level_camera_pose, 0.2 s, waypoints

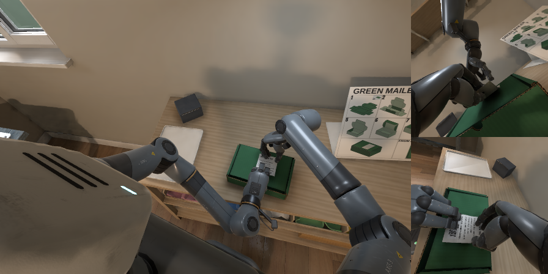R 148 759 401, 3 94 -34, -69 27 68, 26, tips 17 26 124, 25 68 125, 6 68 125, -13 40 67. L 107 769 344, 23 66 71, -26 75 -61, 0, tips 17 -42 123, 24 -55 124, 6 -54 124, -14 -43 56. Base. Camera 1649, -12 82 56, 99 15 0
R537690350503594466431527568026t500500500i500500500m500500500r500500500 L527692336523566571474575439000t500500500i500500500m500500500r500500500 B500500500

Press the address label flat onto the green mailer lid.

R537694350502594466431526568026r500500501 Lt500495499i500504499m500503499
